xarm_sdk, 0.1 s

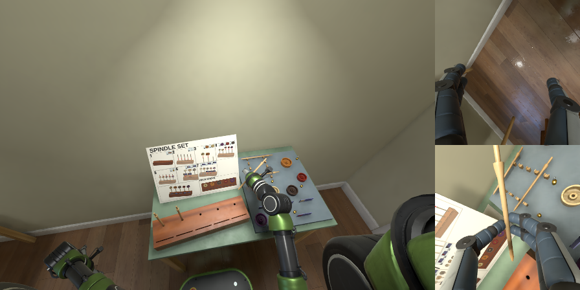R 502 -229 960, 67 -15 -73, -62 -65 -43, 3, tips 0 -10 145, 12 9 147, -12 10 146. L 322 558 681, 30 29 -91, -71 -57 -42, 126, tips 0 75 145, 12 -74 147, -12 -74 147. Base. Head -9 49. Camera 109 -11 1657, 65 -10 -75, -15 -99 0
right.set_servo_cartesian([501.7, -228.9, 960.0, -149.3, -31.7, -61.1])
right.set_gripper_position(19)
right.move_thumb(0.0, -10.5, 144.8)
right.move_index(11.5, 8.9, 146.6)
right.move_middle(-11.5, 9.9, 146.2)
left.set_servo_cartesian([322.1, 558.3, 680.6, -155.4, 2.0, -50.2])
left.set_gripper_position(850)
left.move_thumb(0.0, 75.2, 145.4)
left.move_index(11.5, -74.1, 146.5)
left.move_middle(-11.5, -74.1, 146.5)
base.move(0.0, 0.0, 0.0)
head.move(-8.7, 48.7)

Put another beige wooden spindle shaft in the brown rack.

right.set_servo_cartesian([484.1, -203.7, 972.5, -144.6, -38.8, -57.3])
right.set_gripper_position(1)
right.move_thumb(0.0, -0.5, 140.8)
right.move_index(11.5, 0.6, 143.4)
right.move_middle(-11.5, 3.8, 143.9)
left.set_servo_cartesian([321.8, 558.1, 680.9, -155.4, 2.0, -50.2])
base.move(0.0, -0.1, 0.0)
